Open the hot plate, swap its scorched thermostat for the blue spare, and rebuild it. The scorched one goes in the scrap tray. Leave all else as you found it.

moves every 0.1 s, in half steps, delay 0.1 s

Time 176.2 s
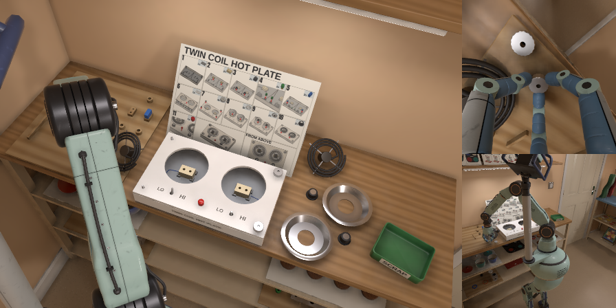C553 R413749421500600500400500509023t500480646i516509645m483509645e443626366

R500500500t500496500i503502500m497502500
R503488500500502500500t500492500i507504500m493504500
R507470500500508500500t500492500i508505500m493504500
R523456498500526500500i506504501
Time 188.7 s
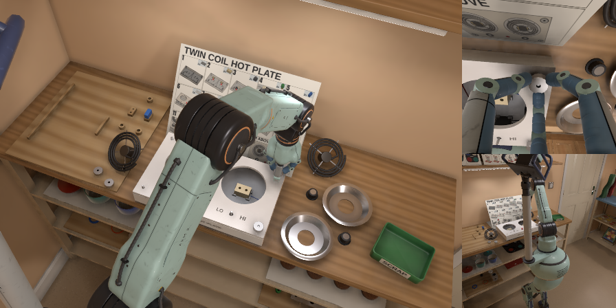C553 R544738415500600499578500437022t500481646i515510646m484509645e498628359

R499498498500384500500
R499498498500386500500
R499498498500384500500
R499498498500382500500
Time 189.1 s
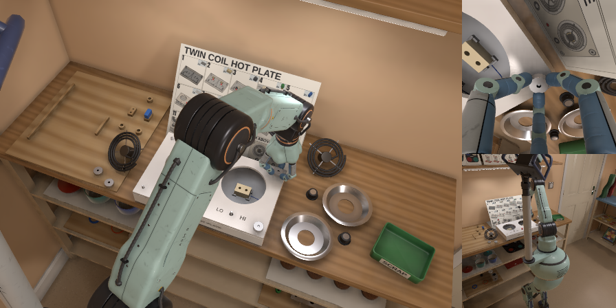C553 R544738415500600500598500519022t500481645i516510646m484509645e498628359

R500498497500384500500
R500498497498384501500
R499498498497386500500i483488489m517490490
R499498498499386498500
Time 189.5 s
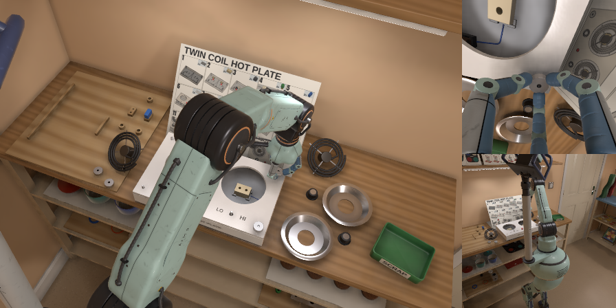C553 R544738415500600500547500588022t500481645i516510646m484509645e498628359

R500498497500384500500
R500498497500384500500
R500498497500386500500
R500498497500386500500
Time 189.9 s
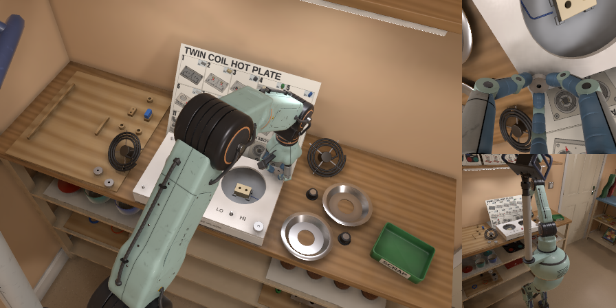C553 R544738415500600500462500593022t500481645i515510646m484509646e498628359

R502498499500384500500
R502498499499384498500
R502498499499384498500i484487490
R502498499500384500500
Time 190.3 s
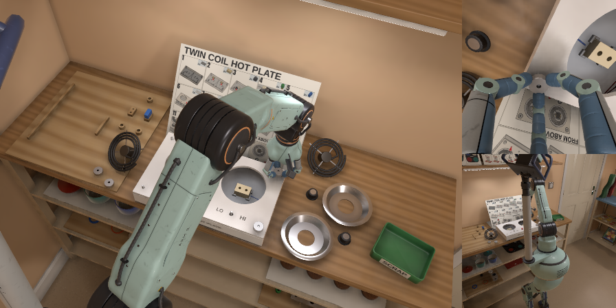C553 R544738415500600500405500531022t500481645i515510646m483509646e498628359

R502498499500386500500
R502498499500394500500
R502498499502432499500
R502498499502476499500
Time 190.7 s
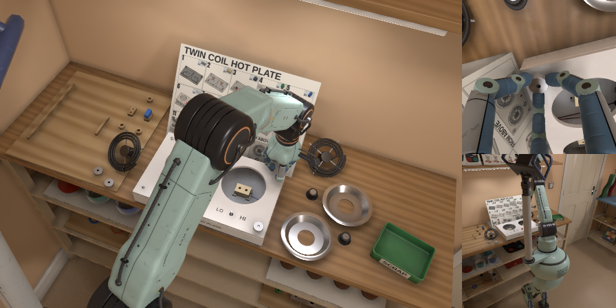C553 R544738415500600499414499449022t500481645i515509646m483509646e498628359

hold
hold
R500498500500506500500t500507497i492494496m509495496
R500498500500512500500t500499500i499500500m501500500
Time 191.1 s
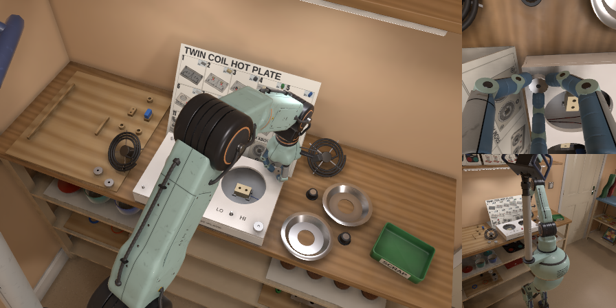C553 R544738415500600500420500440022t500481645i515509645m483509646e498628359

R500498500500520500500t500498500i502501500m498501500
R500498500500534500500t500496500i503502500m496502500
R500500500500566500500
R500500500500598500500i502502500
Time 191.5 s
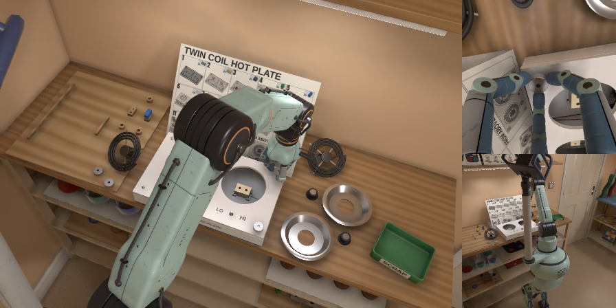C553 R544738415500600500412500453027t500478646i518510646m481510646e498627359

R500500500500612500500t500499500i503502500m498501500
R500500500500614500500t500498500i503502500m498501500
R500500500500614500500t500498501i503501501m498502501
R500500500500614500500
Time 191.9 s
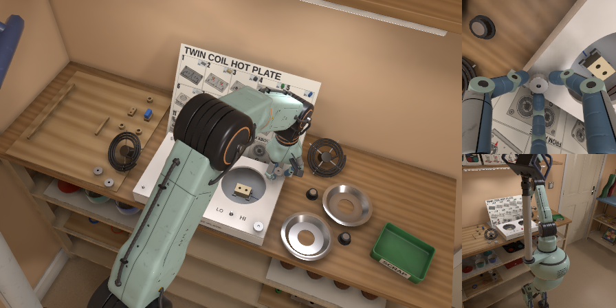C553 R544738415500600500405500530033t500475646i521512646m479512646e498627359

R500500500500614500500
R500500500501614502500i501500500
R500500500501612502500
R500500500500614500500
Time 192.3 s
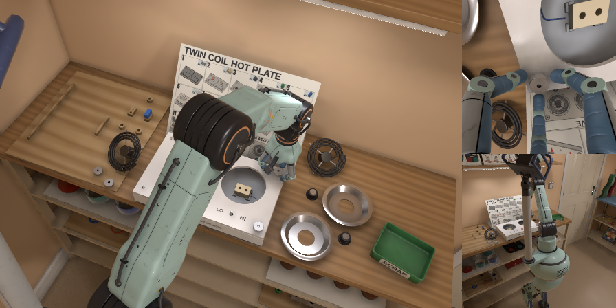C553 R544738415500600500461500592037t500474647i523513647m477513647e498627359

R500500500500614500500
R500500500500614500500
R500500500500614500500
R500500500500614500500
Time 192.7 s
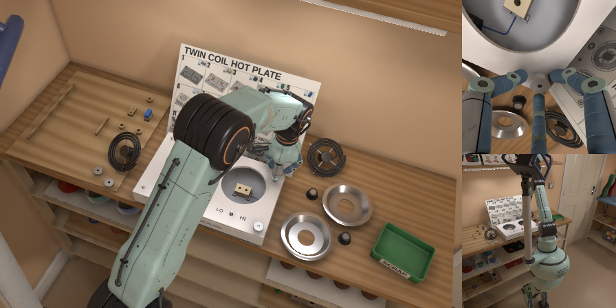C553 R544738415500600499545500589037t500474647i523513647m477513647e498627359

R500500500501616502500
R500500500501614502500
R500500500500614500500
R500500500500614500500
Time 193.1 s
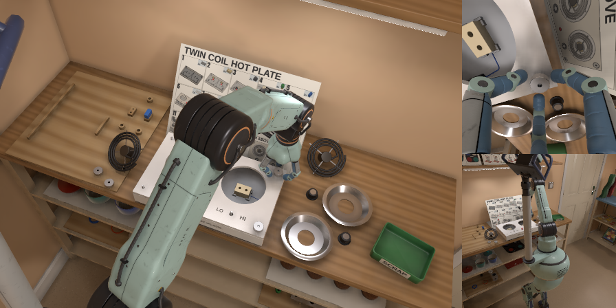C553 R544738415499600500597501523037t500474647i523513647m477513647e498628359

R500500500500614500500
R500500500500614500500
R500500500500614500500
R500500500500616500500
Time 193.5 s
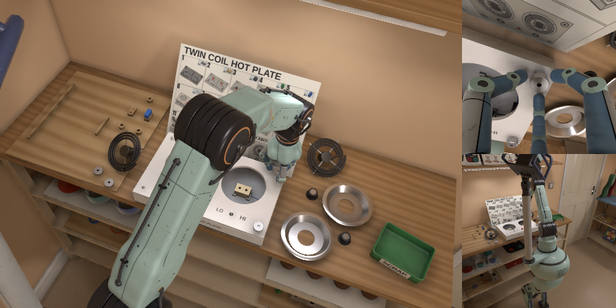C553 R544738415499600499581500441037t500474647i523513647m477513647e498628359

R500500500500614500500
R500500500500614500500
R500500500500612500500
R500500500500606500500
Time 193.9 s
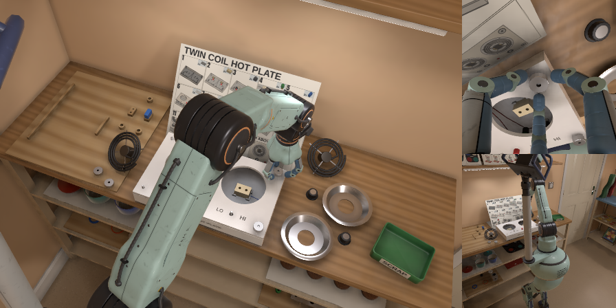C553 R544738415499600500507500400037t500474647i523513647m477513647e498628359

R500500500499568498500
hold
R500500500500504500500
hold
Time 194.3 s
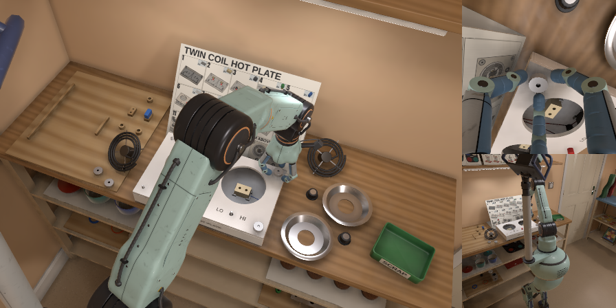C553 R544738415500600499457499410037t500474647i523513647m477513647e498628359

R500500500500498500500t500506500i495497500m506497500
R501500502500496500500t500512500i489494500m511494500
R501500502502492499500t500512500i489494500m511494500
R500500500502488499500t500503499i496498498m504497498
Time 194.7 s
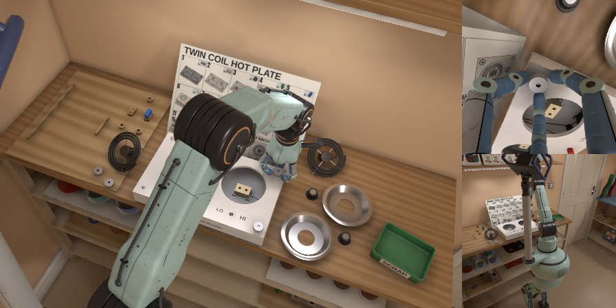C553 R544738415500600500458500409028t500479647i519511647m481511647e498628359

R499502498500478500500t500507495i491494494m511493493
R500502500500442500500t500513492i484490489m518489488
R500500500500404500500t500511494i488493493m514493492
R500498500500388500500i488492493m514493492
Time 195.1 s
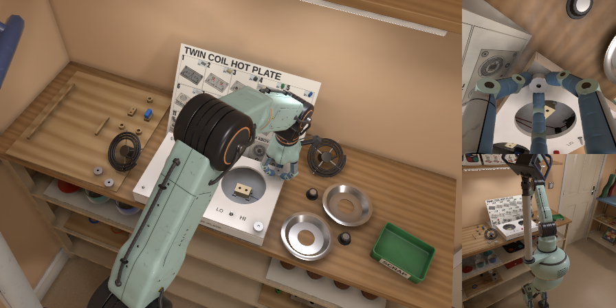C553 R544738415500600500481500402022t500481646i516509646m483509647e498627359

R500498500500384500500t500512494i486491492m516492491
R502498499500384500500t500514493i484490490m518490489
R502498499499386498500i483490490m519490489
R500498500500384497500t500515493
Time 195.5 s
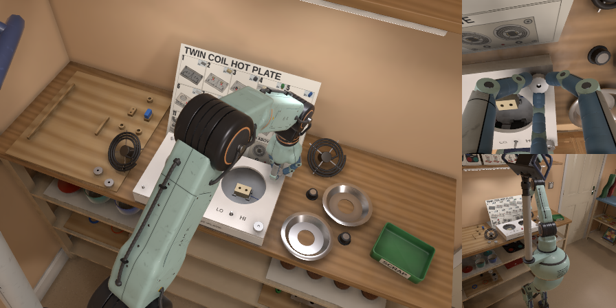C553 R544738415499600500562500422022t500481646i516509646m484509646e498628359

R500498500502384499500
R500498500500384500500
R500498500500384500500
R500498500500384500500
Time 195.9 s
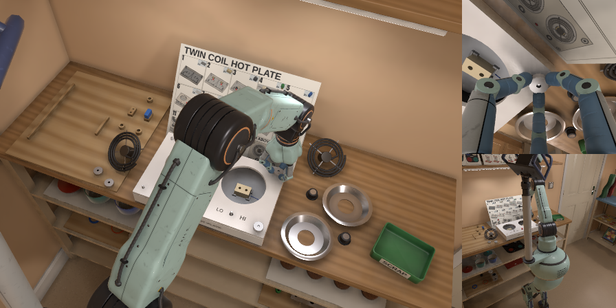C553 R544738415500600500600500497022t500481646i516509646m484509646e498627359

R502498499499384498500
R502498499499384498500
R500498500500384500500
R502498499500386500500
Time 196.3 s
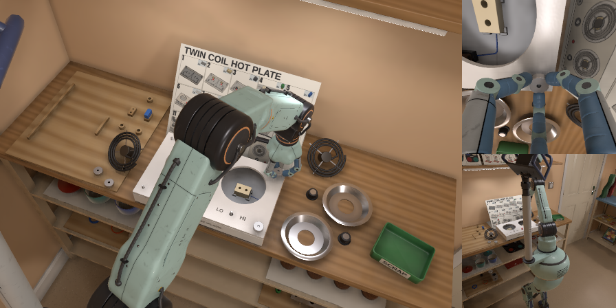C553 R544738415500600500566500576022t500481646i516509646m484509646e498628359

R502498499502386499500
R500498500502384499500
R500498500499384498500
R500498500499384498500
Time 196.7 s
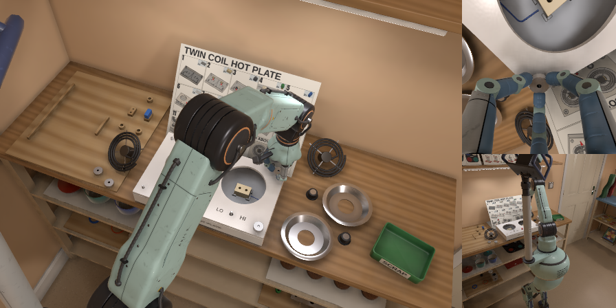C553 R544738415499600501485499599022t500482646i516509646m484510646e498627358

R500498500500384500500
R502498499502384499500
R500498500500384497500t500514493i483489490m518489489
R500498500499384498500
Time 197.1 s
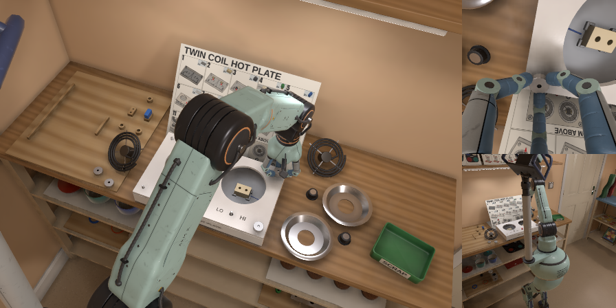C553 R544738415499600500414499551022t500482646i516510646m484510646e498628359

R500498500500384500500
R502498499500382500500
R499498498502392499500
R500498500502432499500
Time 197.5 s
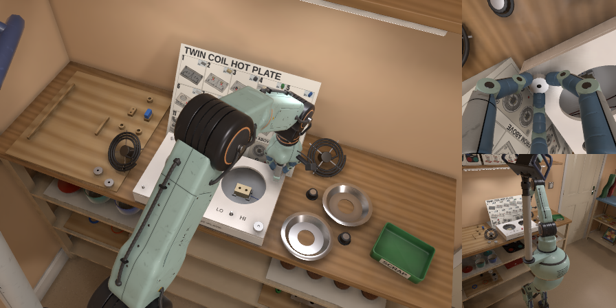C553 R544738415499600500406500467022t500482646i516509646m484510646e498628359

hold
Rt500511494i486490492m515490491
R500498500500500500500t500510495i488492493m513491492
Rt500507497i492494496m509494495
R500498500500504500500t500503499i497498499m503498499
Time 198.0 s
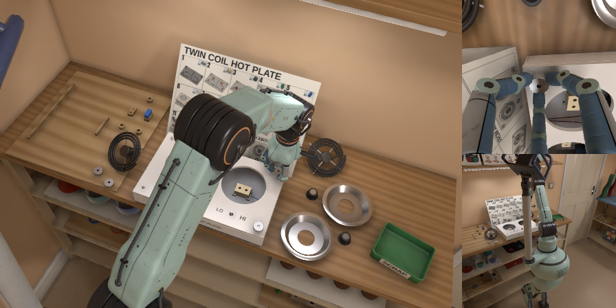C553 R544738415500600501420500440022t500481646i516509646m484509646e498627358

R500498500500510500500t500499500i501501500m499501500
R500498500500520500500t500497500i503502500m498502500
R500500500500534500500t500495500i504503500m496502500
R500500500500566500500t500494500i505503500m495502500
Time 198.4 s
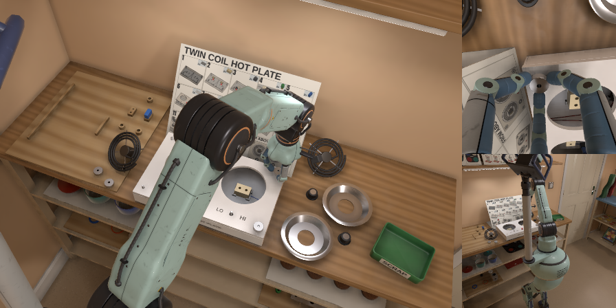C553 R544737415500600501415500447026t500479646i518510646m482511647e498627358

R500500500498596501500t500496500
R500500500500612503500i502501500
R500500500501614502500
R500500500500616500500
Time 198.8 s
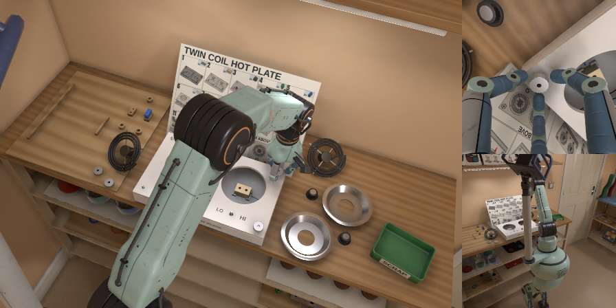C553 R544737415500600500400500509037t500474646i523513646m477513647e498627359

R500500500500614500500
R500500500500614500500
R500500500500614503500
R500500500500614503500
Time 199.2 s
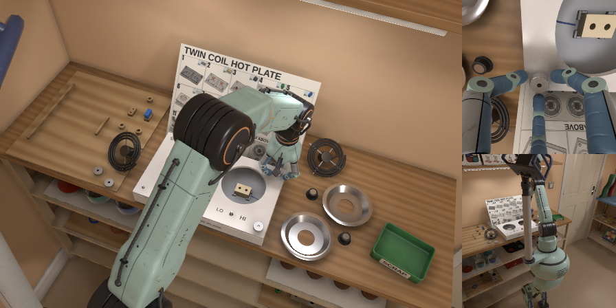C553 R544737415500600500442500582037t500474646i523513646m477513647e498627358

R502500499500614500500
R500500500500614500500
R500500500501614502500
R500500500501614502500
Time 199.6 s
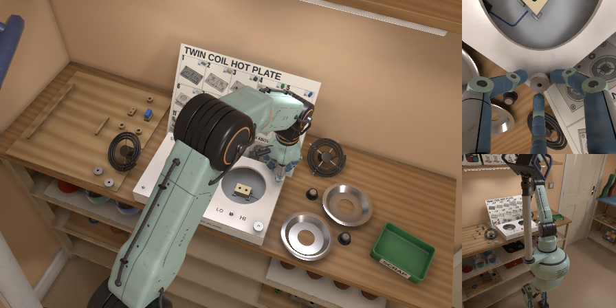C553 R544737415500600500525500597037t500474646i523513646m477513647e498627359

R500500500500614500500
R500500500500614500500
R500500500501614502500
R500500500501614502500
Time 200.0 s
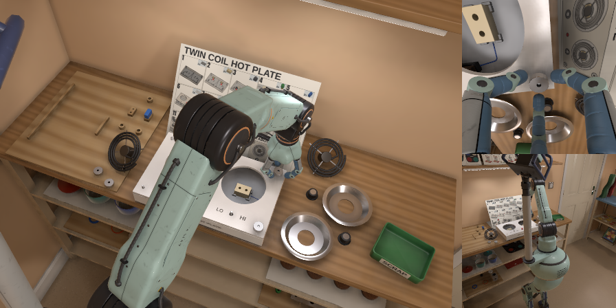C553 R544737415500600500590500543037t500474646i523513646m477513647e498627359

R500500500500614500500
R500500500500614500500
R500500500501614502500
R500500500501616502500
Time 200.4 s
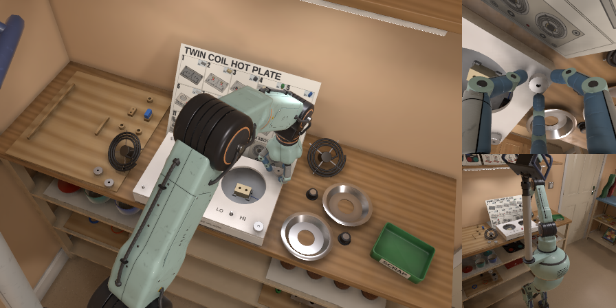C553 R544737415500600500591500460037t500474646i523513646m477513647e498627359

R500500500500614500500
R500500500500612500500
R500500500501614502500
R500500500501614502500
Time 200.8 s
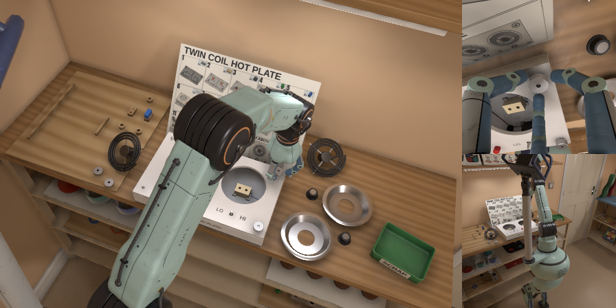C553 R544737415500600500528500404037t500474646i523513646m477513647e498627359

R500500500498606501500
R500500500498566501500
hold
hold
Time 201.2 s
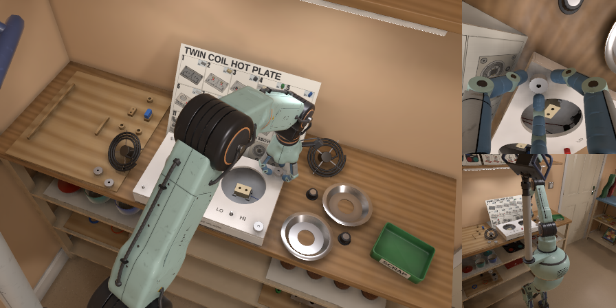C553 R544737415500600500458500409037t500474646i523513646m477513647e498628359

R500500500500500500500
hold
Rt500505500i495497500m505497500
R499500498502496499500t500511500i490494500m511494500
R497500500500494497500t500511500i490494500
R497500500499488498500t500501500i498499499m503499499
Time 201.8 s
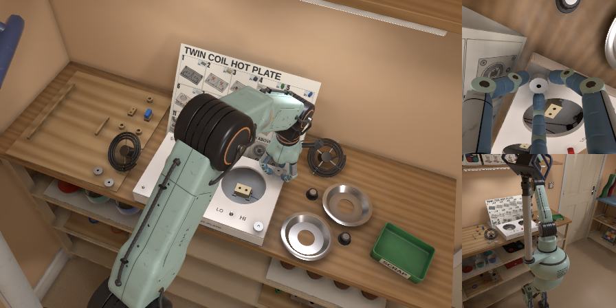C553 R544737415500600501458500409028t500479646i519511647m481511647e498627358

R499500498500476500500t500505497i493496496m508496495
R500502500500442500500t500511494i486492491m514492491
R500500500500404500500t500515492i482490489m518490489
R500498500499388498500i482489489m518490489
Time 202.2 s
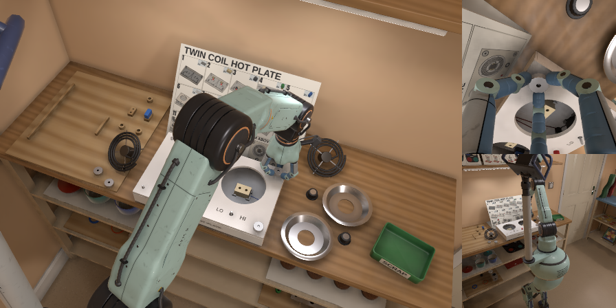C553 R544738415500600500480501402023t500480646i517510646m483509646e498627358

R500498500499384498500
R500498500499384498500i483489490
R500498500500384500500
R499498498500384500500
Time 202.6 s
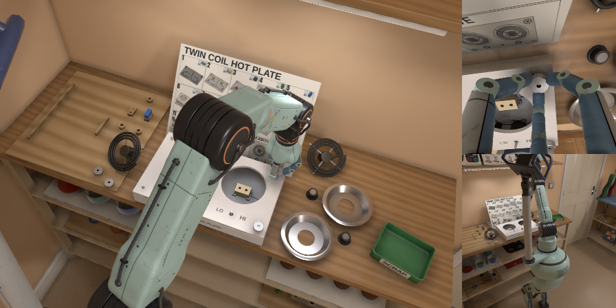C553 R544738415501600500562500421022t500481646i516510646m484509646e498627358

R499498498499384498500
R500498500499384498500
R500498500500384500500
R499498498500384500500
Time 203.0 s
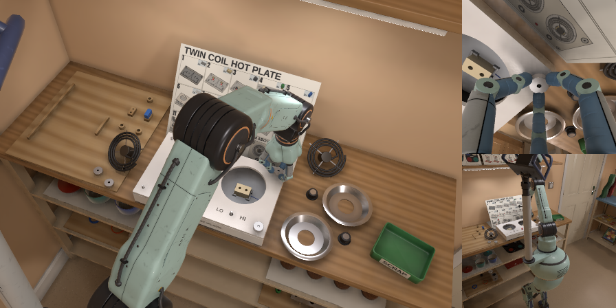C553 R544738415501600500600499497022t500481646i516509646m484509646e498627358

R499498498499386498500
R500498500499384498500
R500498500499384498500
R499498498499386498500
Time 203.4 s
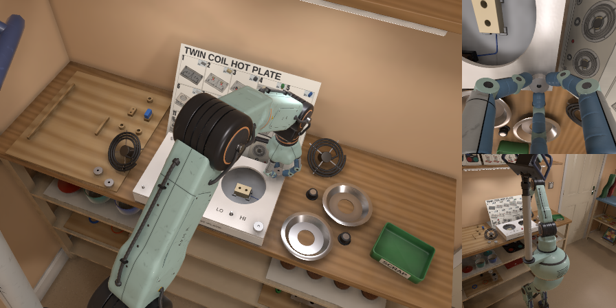C553 R544738415500600500566499575022t500481645i516510646m484509646e498627358

R499498498499386498500
R499498498499384498500
R500498500499384498500
R500498500497384500500i484488490
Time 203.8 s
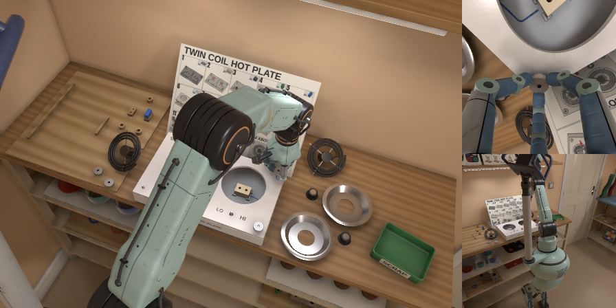C553 R544738415501600501485500599022t500481645i516510646m484509646e498627358

R499498498497384500500
R499498498500384500500
R499498498500384500500
R500498500499384498500
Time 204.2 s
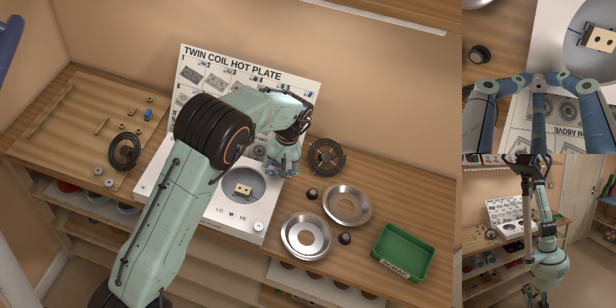C553 R544738415500600500414500552022t500481645i516509646m484509646e498627358

R500498500499384498500
R499498498500384500500
R500498500500392500500
R500498500502432499500
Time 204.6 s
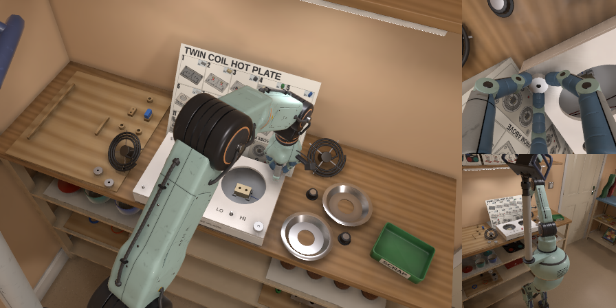C553 R544738415500600500405500467022t500481646i516509646m484509646e498627359

R500498500502478499500
R500498500500496500500
hold
hold
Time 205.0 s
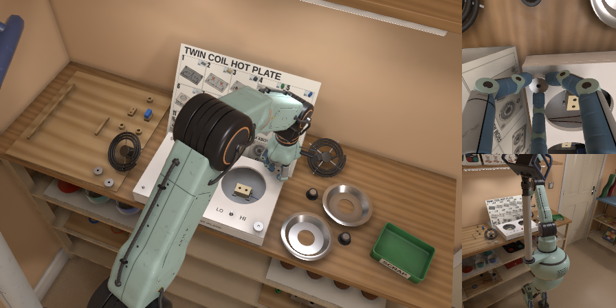C553 R544737415500600500420500440022t500481646i516509646m484509646e498627358

R500498500500506500500t500511495i487491493m513493493
R500498500500512500500t500504499i496497498m505497498
R500498500500518500500t500499500i501501500m499500500
R500498500500532500500t500497500i502502500m497501500
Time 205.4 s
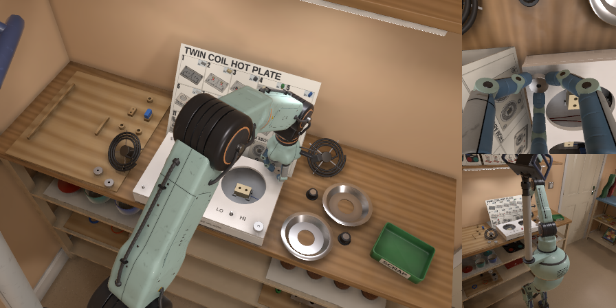C553 R544737415500600500417500444023t500481646i517509646m484509646e498627359

R500500500500562500500t500496500i503502500m496502500
R500500500500590500500
R500500500501604502500m498501500
R500500500501606502500t500499500i502502500m498501500
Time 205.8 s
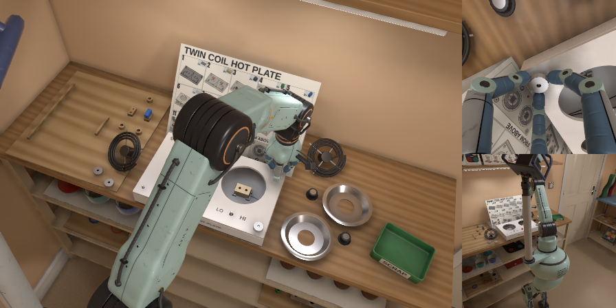C553 R544737415500600500401500485030t500476646i520511646m480511646e498627359

R500500500500606500500t500498500m498501500
R500500500500606500500i502502500
R500500500501606502500m498501500
R500500500501606502500
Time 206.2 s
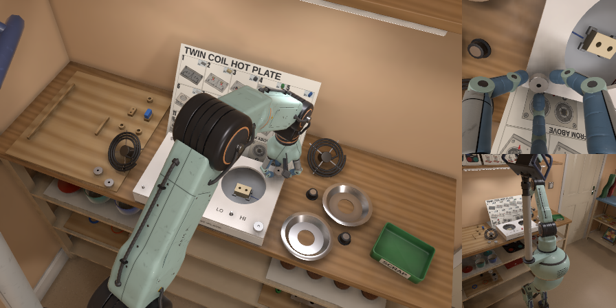C553 R544737415501600500421500561035t500475646i522512646m478512646e498627358

R500500500501606502500
R500500500500604500500
R502500499500606500500
R500500500501606502500
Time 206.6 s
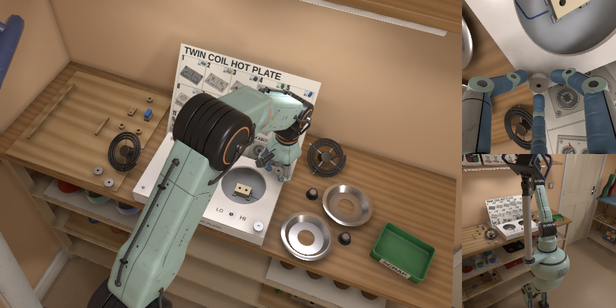C553 R544737415501600500489500599037t500474646i523513646m477513646e498627358

R500500500501606502500
R500500500501606502500
R500500500501606502500
R499500498501606502500
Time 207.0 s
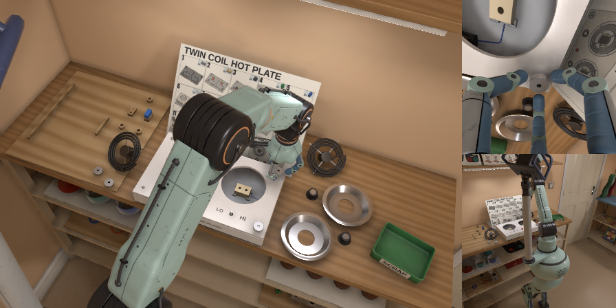C553 R544737415500600500564500577037t500474646i523513646m477513646e498627358

R500500500500606500500
R500500500500606500500
R500500500501606502500
R500500500501598502500
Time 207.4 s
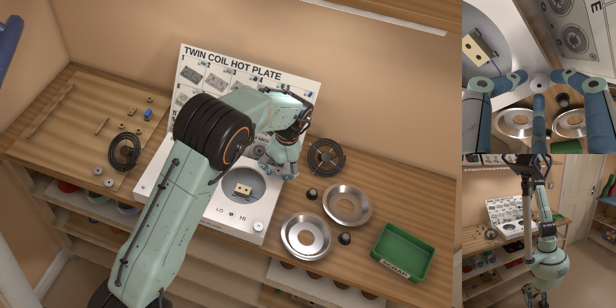C553 R544737415500600500600500508037t500474646i523513646m477513646e498627358

R500500500500560500500
R500500500500522500500
hold
hold
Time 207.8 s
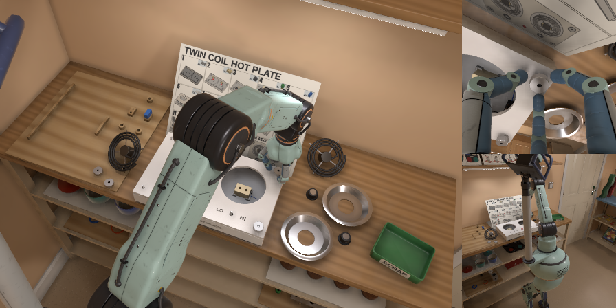C553 R544737415500600500592500461037t500474646i523513646m477513646e498627358

R500500500500494500500t500505500i496498500m504498500
R500500500500490500500t500511500i491495500m509495500
R500500500500486500500t500511500i491495500m509495500
R500500500500478500500t500502500i496498500m505497500
